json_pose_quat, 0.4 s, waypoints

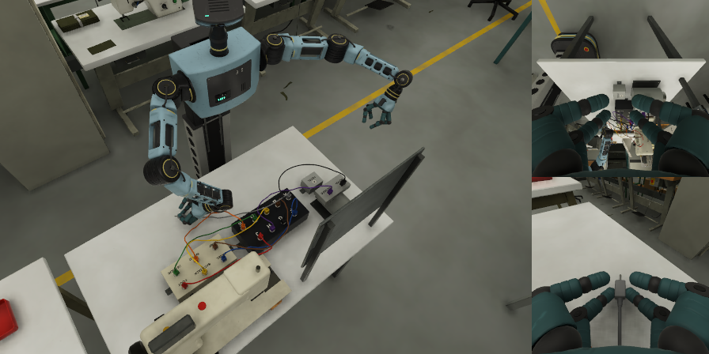R 269 -374 44, -49 -71 -51, -82 57 0, 20, tips 19 -19 109, 19 18 108, -19 13 129, -19 -14 130. L 480 487 253, 0 -50 -87, 100 -1 1, 24, tips 19 20 109, 19 -20 109, -19 -21 131, -19 21 131. Base. Camera 954 -541 1306, -41 38 -83, 61 79 6
{"right": {"position": [0.269, -0.374, 0.044], "rotation": [0.441, 0.402, -0.769, 0.230], "gripper": 0.020, "thumb": [0.019, -0.019, 0.109], "index": [0.019, 0.018, 0.108], "middle": [-0.019, 0.013, 0.129], "ring": [-0.019, -0.014, 0.130]}, "left": {"position": [0.480, 0.487, 0.253], "rotation": [0.185, 0.687, 0.679, -0.182], "gripper": 0.024, "thumb": [0.019, 0.020, 0.109], "index": [0.019, -0.020, 0.109], "middle": [-0.019, -0.021, 0.131], "ring": [-0.019, 0.021, 0.131]}, "base": [0.000, 0.000, 0.000]}

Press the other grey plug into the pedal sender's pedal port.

{"right": {"position": [0.260, -0.329, 0.091], "rotation": [0.405, 0.395, -0.796, 0.214], "gripper": 0.021, "index": [0.019, 0.018, 0.109], "middle": [-0.019, -0.002, 0.122], "ring": [-0.019, 0.002, 0.123]}, "left": {"position": [0.480, 0.487, 0.254], "rotation": [0.184, 0.687, 0.679, -0.181], "gripper": 0.023, "middle": [-0.019, -0.021, 0.130], "ring": [-0.019, 0.022, 0.130]}}
